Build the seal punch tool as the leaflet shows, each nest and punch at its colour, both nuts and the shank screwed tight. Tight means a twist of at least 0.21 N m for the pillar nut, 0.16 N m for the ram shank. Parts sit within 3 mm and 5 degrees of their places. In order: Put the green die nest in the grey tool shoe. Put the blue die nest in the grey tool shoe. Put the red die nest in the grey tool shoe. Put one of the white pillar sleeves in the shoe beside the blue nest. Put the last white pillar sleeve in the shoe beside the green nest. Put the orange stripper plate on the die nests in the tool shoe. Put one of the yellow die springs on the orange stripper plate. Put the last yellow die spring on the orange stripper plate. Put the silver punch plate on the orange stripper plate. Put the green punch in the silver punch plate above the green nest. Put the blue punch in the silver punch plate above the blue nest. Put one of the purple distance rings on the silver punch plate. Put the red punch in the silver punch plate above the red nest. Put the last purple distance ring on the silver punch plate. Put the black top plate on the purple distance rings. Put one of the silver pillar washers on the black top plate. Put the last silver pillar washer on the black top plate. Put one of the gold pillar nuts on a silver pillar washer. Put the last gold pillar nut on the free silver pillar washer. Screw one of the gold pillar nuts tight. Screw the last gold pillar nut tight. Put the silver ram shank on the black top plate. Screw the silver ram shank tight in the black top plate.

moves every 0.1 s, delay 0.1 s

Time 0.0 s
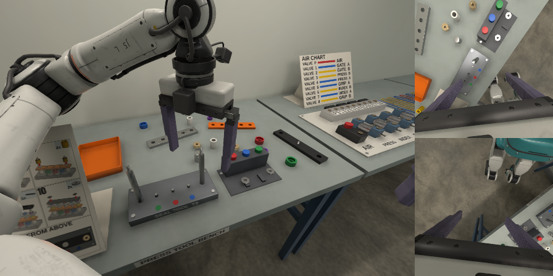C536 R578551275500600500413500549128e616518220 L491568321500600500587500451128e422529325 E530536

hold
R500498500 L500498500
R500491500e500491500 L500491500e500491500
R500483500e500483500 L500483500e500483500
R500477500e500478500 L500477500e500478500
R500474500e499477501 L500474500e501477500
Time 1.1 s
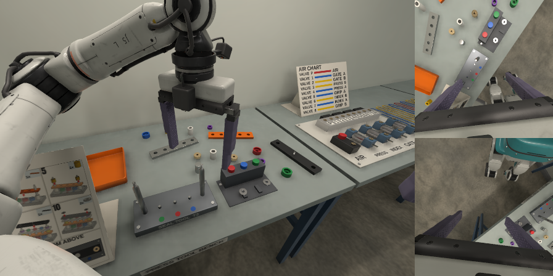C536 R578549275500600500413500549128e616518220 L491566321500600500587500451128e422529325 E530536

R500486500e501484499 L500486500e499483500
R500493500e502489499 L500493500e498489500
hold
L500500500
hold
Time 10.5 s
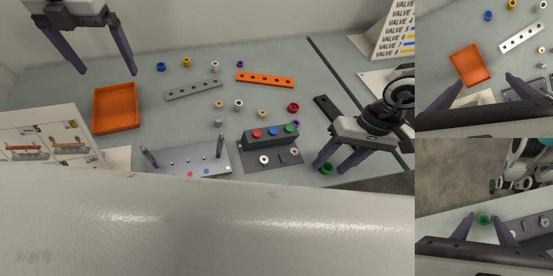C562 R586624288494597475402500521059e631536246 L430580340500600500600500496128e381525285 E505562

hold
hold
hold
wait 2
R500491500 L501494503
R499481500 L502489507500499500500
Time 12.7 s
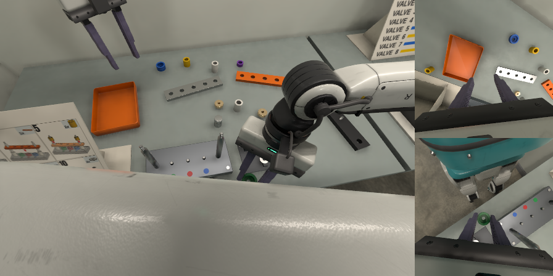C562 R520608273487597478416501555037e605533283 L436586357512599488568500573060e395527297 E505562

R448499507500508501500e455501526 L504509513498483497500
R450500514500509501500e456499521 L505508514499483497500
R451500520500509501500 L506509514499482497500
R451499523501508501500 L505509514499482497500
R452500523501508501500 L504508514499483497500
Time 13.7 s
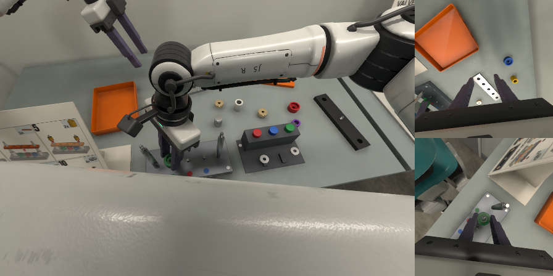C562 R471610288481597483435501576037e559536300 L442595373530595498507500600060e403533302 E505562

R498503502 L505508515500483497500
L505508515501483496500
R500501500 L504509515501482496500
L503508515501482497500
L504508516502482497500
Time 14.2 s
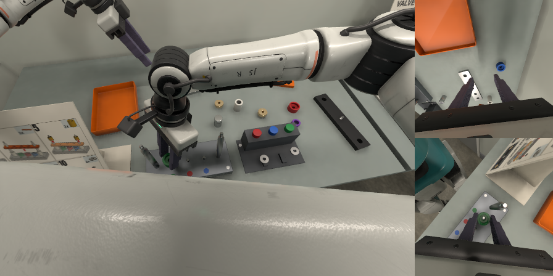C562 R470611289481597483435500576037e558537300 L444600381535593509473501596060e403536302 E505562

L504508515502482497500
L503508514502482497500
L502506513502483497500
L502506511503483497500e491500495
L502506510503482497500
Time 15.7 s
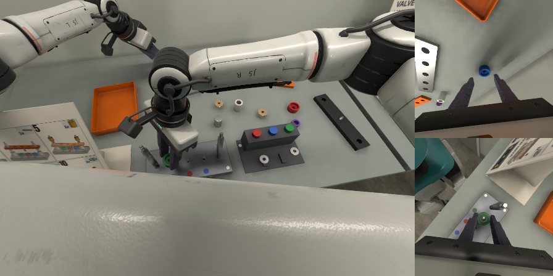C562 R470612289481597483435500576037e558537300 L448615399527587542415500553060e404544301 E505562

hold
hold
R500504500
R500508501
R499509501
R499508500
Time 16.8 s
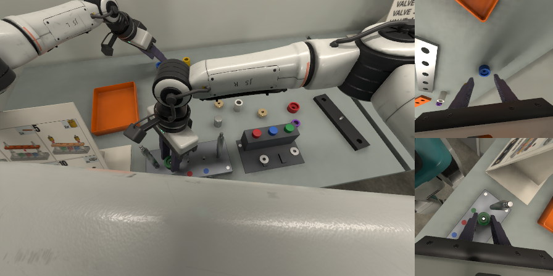C562 R470617289480597483435500576037e557540299 L448615399527587542416500553060e404544301 E505562

L500501501500497500500
L500501501501495500500
L500501501501491500500
L499502502500487500500
L499502503500485500500
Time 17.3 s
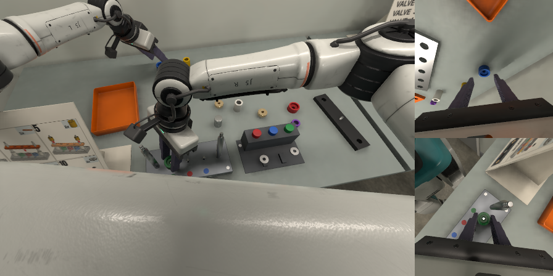C562 R470617290480597483435500576037e557540299 L447616400522586545410500544060e404543301 E505562

L499502502500485500500
L498502502500485500500
L499504501500487500500
L499509501500491500500
L499513501500496500500
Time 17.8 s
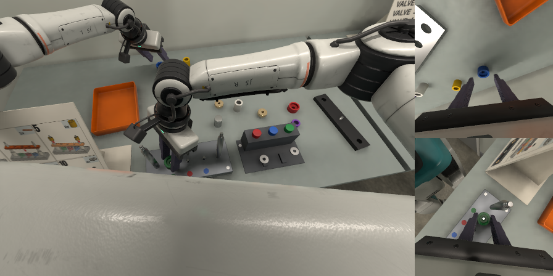C562 R470617290480597483435500576037e557540299 L447617401510586549402500519060e406542302 E505562

L500514500
L500510500
L500505500
hold
hold
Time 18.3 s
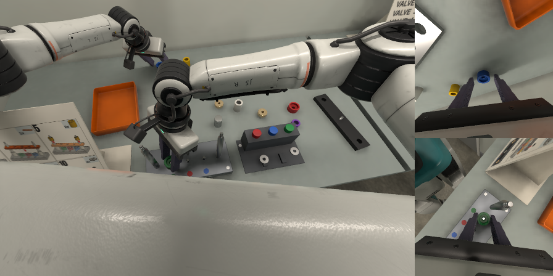C562 R470617289480597483435500576037e557540299 L447623401509586549401500517060e408545303 E505562

L500500500500499500467
hold
hold
hold
hold
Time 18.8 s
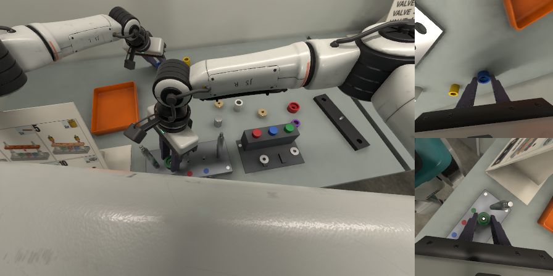C562 R470617289480597483435500576037e557540299 L447623401508586550401500516037e408545303 E505562

hold
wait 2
R500501500500500500515 L500491500
L500481499
L500469495500502500500
L500464489500505500500
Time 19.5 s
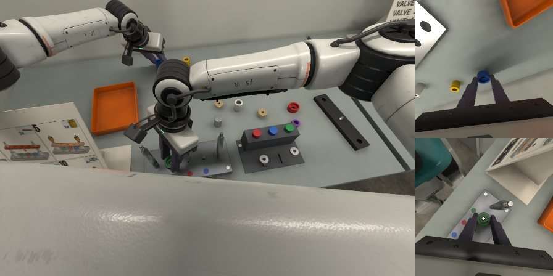C562 R470617289480597483435500576048e557540299 L447617400508586550401500517037e407543303 E505562

L501473479500510500500
L502488471499515500500
L502497467499518500500e471494482
R500498500 L503499465500519500500
R502491502 L503500462499518500500
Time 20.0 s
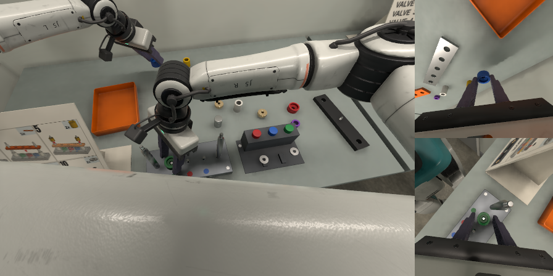C562 R470618289480597483435500576052e557541299 L448608387520586547408499540037e393537296 E505562

R505485506 L503501461499518500500
R516484519501500499500 L502501463499519499500
R527488532501500498508 L503501464499519499500
R534494541502500497500 L507499462499518500500
R535499543502500497500 L511496458499517500500
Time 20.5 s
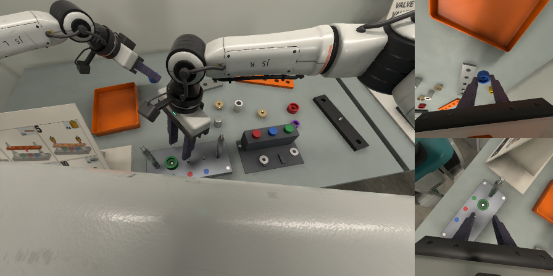C562 R478611300482597485435500576052e563537299 L449608366535586537428500569037e380537285 E505562

R535501542502500497500 L514493460499517500500
R537501541502500497500 L516492466500517500500
R540501539503500497500 L517492472499518500500
R543501535503500497500 L516493476499518500500
R546501527502500497500 L516492477500518500500
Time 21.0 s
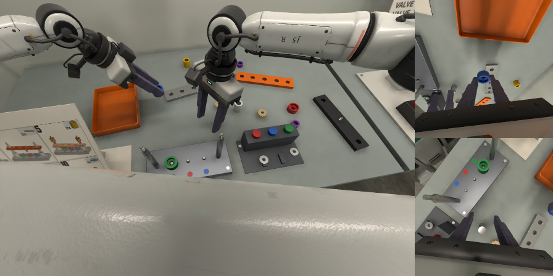C562 R499612322487599489435500576060e574535298 L457604347544587524454499589037e375537279 E505562

R551501519502500497500 L517491475500518500500
R553500515503500497500 L519490473499518500500e502494504
R553500514503500497500 L521489471499518500500
R554501514502500497500e528494487 L521488470499518500500
R554500514502500497500 L522487470500518499500
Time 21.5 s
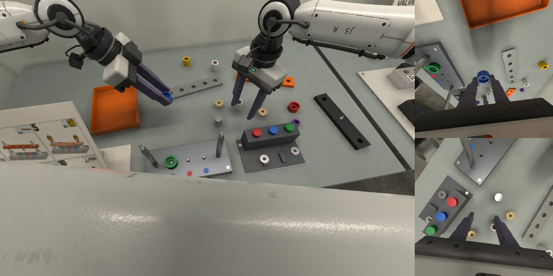C562 R527611333492599493435500576060e590533292 L468597333549587507487499599037e376533280 E505562

R553500514502500497500 L521488470500518499500
R553501514502500497500 L521489470500518500500
R553501514502501497500 L521489471500518500500
R553501514502500497500 L521488471499518500500
R553503514502500497500 L520488470499518500500
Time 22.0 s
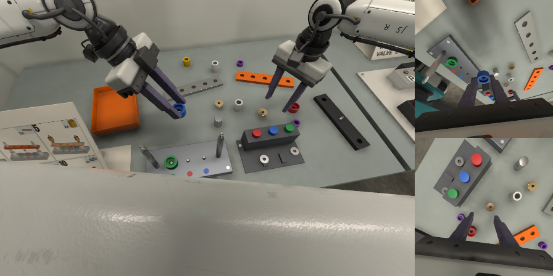C562 R557611341497600497436500577060e603532284 L479591316549587490521499598037e380532285 E505562

R548507513502500497500 L520488470500518500500
R531512509 L519490472500518500500
R514514504 L517492475500518500500
R505510502 L513496479499518500500
L511503482499516500500
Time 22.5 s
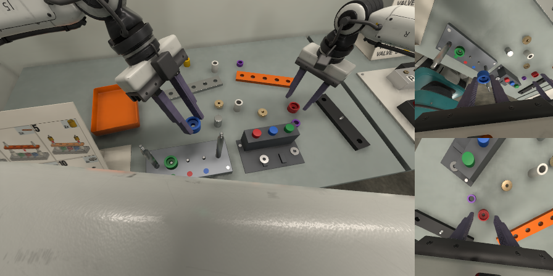C562 R575616345500600499435500576060e608534280 L490586301542587474553499585037e389531293 E505562

R499501500 L512519482500510500500
L512535483500504500500e510512506
L508545489500501499500
L503547497
L500536500
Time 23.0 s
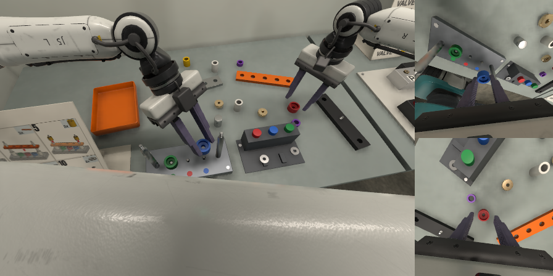C562 R574617346500600499435500576060e608534280 L495602293539587468564500577037e396536298 E505562

L500522501
L500511500
L500505500
hold
hold
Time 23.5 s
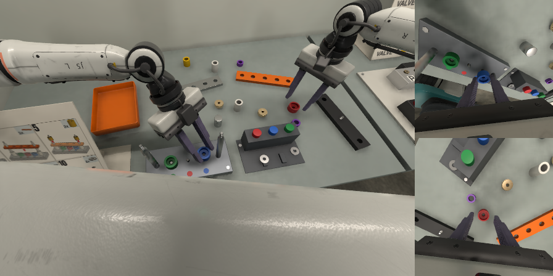C562 R574617346500600499435500576060e608534280 L495611294539587468564499577037e396542297 E505562

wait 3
R501507500 L500502499
R502514500 L499505499500500501500
R502516500501500500500 L499508499
R501512501501500500467 L500509499
R501507500 L500509499
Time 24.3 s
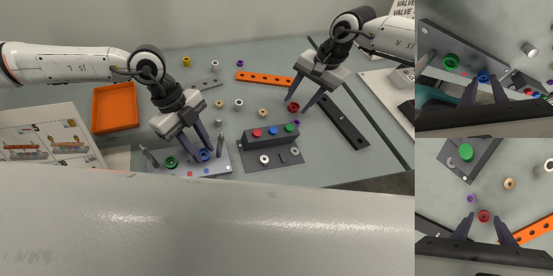C562 R575621346500600500435500576060e608536280 L495613293538587468564500577037e397543297 E505562

R500502500 L500508500
L500505500
hold
hold
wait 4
L500500500499500500515
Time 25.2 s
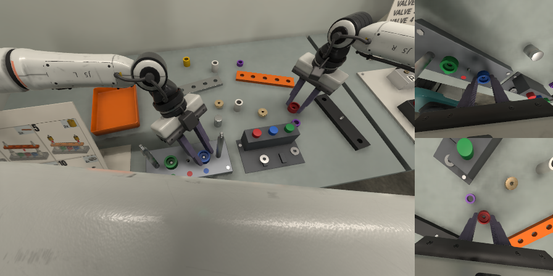C562 R575623346500600500435500576036e608537280 L495616293538587469564500577037e397545297 E505562

hold
hold
hold
hold
hold
R500495500 L500496500
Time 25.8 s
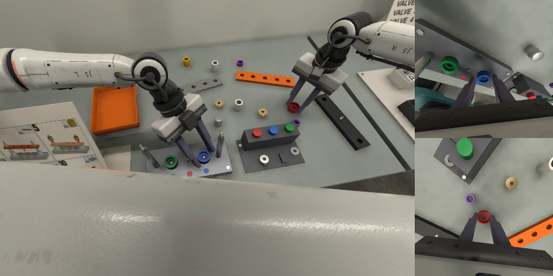C562 R575623346500600500435500576036e608537280 L495616293538587468564501577052e397545297 E505562

R500487500 L500488500
R495475499e501484500 L500476500
R487464496e500481502 L500463500
R474466493e496485503 L499454500
R460482488e490492509 L498450500
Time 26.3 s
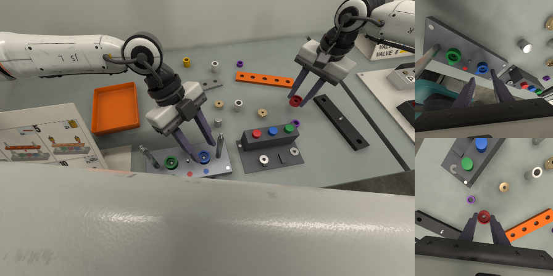C562 R571611345500600501436499576036e608532280 L495604293538587468564500577052e396540298 E505562

R451493487 L494450501
R448499486500500500500 L487453502501501501500
R448500486 L478457505504500505500
R448500485 L470462507507500509500e492470492
R449500485 L463467509509500512500e492469490
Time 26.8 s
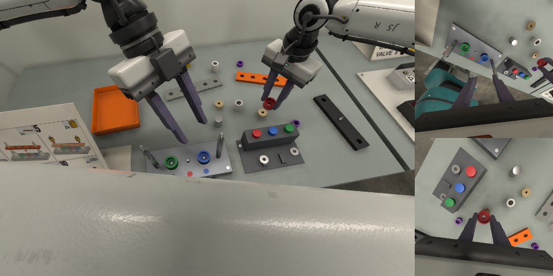C562 R544608337501600500436500576036e600530286 L488578295534590472563500577052e393528296 E505562

R449500486 L459471510509500512500e489474487
R449500485 L456472510509501512500
R449500484500500500500 L456472510509501512500
R451500481 L457472511509500511500
R453499477 L457472511509500511500
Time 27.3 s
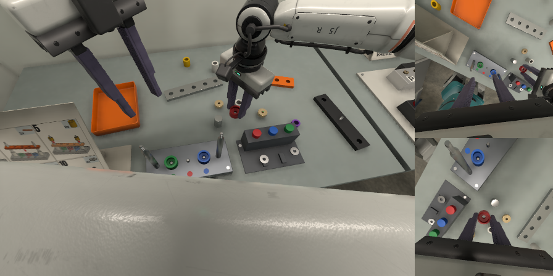C562 R516608328501600500436500576036e584530295 L465561300513598489564500577052e386514288 E505562

R457499471e471497508 L464476509508500510500
R462498464e474496506 L475483506505500508500
R466498460e478496504 L485491504503500505500
R468499458 Le500497497
R469500457
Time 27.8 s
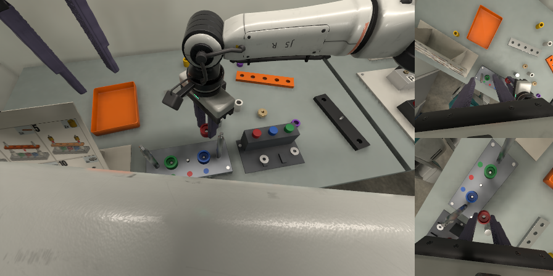C562 R494607310501600501436500577036e569528299 L450551303500600500563500577052e382509283 E505562

R470501458
R477506467
R487510481 L500500500
R495510492
R498507497
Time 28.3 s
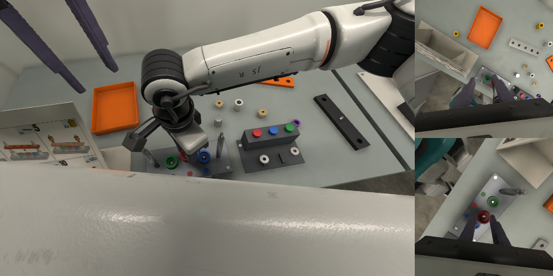C562 R483610293501600500436500577036e556529300 L450551303500600500564500577052e382508282 E505562

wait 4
R500500500
hold
hold
R500504501
R500508501
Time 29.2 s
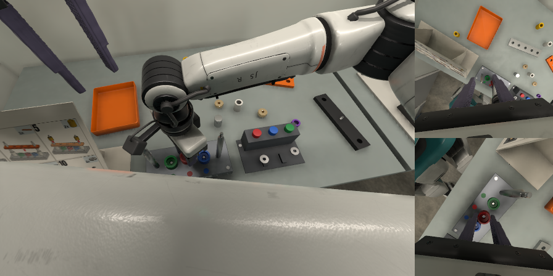C562 R482612292500600500436500576036e555530300 L450551303500600500564500577052e382508282 E505562

R500509500
R500508500
R500508500
R500507500
hold
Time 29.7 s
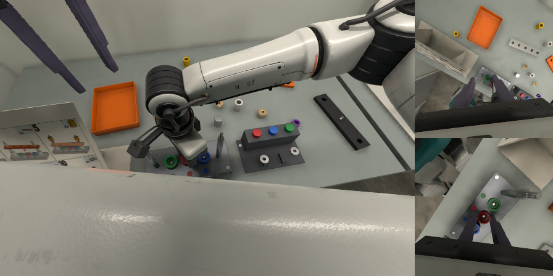C562 R482616292501600500435500576036e555533300 L450551303500600500564500577052e382508282 E505562

hold
hold
R500500500500500500515 L497504506
L494510513
L488517522
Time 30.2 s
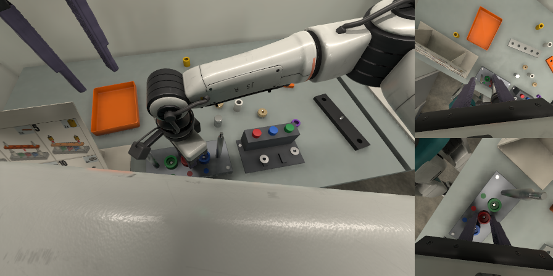C562 R482617292500600500435500576036e555533300 L449553305500600500564500577052e382509282 E505562

L484523530
L481527534
L481528536
L481528537
R501499501 L481527537
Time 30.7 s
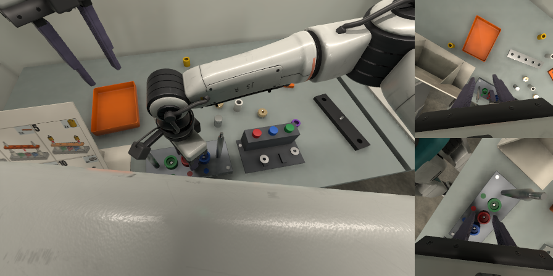C562 R482617292500600500435500576051e555533300 L440566322500600499564501577052e380517282 E505562

R501493501 L481527536
R502485502 L483525533e502508504
R507474509 L487519525e503503504
R514466517500500500503 L492512517
R519464523 L496506509
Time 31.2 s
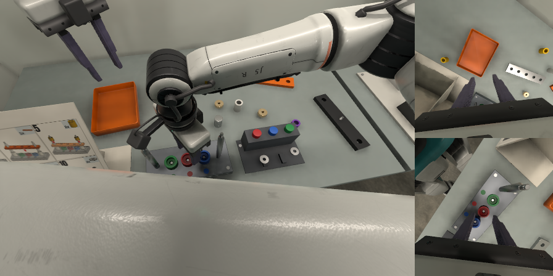C562 R485609295500600500436500576051e557530300 L431579339500600499564501577052e381522285 E505562

R522467527
R526477532
R528487536500500500495
R529498538
R530507538
